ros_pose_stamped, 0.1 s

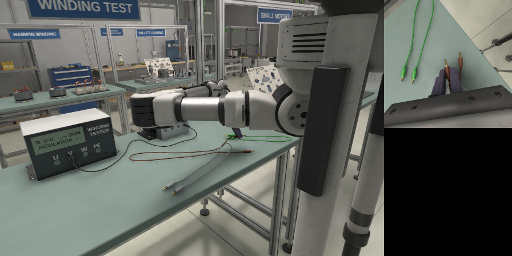R 595 -224 72, -17 -39 -91, -91 42 0, 12. Base. Camera -5 483 442, 74 -57 -34, -62 -78 -5
pose: {position: {x: 0.5948, y: -0.2239, z: 0.0725}, orientation: {x: 0.527, y: -0.821, z: 0.118, w: 0.182}}
gripper: {position: 0.0115}
base: {forward: 0.0000, left: 0.0000, turn_left: 0.000}

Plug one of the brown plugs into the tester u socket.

pose: {position: {x: 0.6111, y: -0.1809, z: 0.0860}, orientation: {x: 0.597, y: -0.772, z: 0.134, w: 0.171}}
gripper: {position: 0.0000}
